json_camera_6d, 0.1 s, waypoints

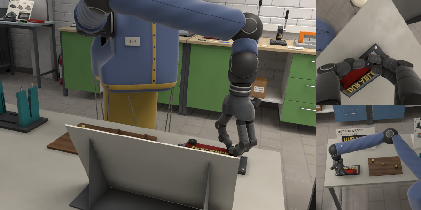R 226 133 942, -4 94 35, 43 33 -84, 11, tips 0 -20 158, 15 9 160, -15 18 161. Base. Camera 1358, 4 -94 -35
{"arm": {"position": [0.226, 0.133, 0.942], "rotation": [0.900, -0.120, 0.418, 0.434, 0.327, -0.840], "gripper": 0.011, "thumb": [0.000, -0.020, 0.158], "index": [0.015, 0.009, 0.160], "middle": [-0.015, 0.018, 0.161]}, "base": [0.000, 0.000, 0.000]}

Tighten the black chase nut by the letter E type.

{"arm": {"position": [0.224, 0.132, 0.939], "rotation": [0.902, -0.118, 0.415, 0.430, 0.329, -0.841], "gripper": 0.000, "thumb": [0.000, -0.018, 0.157], "index": [0.015, 0.006, 0.159], "middle": [-0.015, 0.013, 0.159]}, "base": [0.000, 0.000, 0.001]}
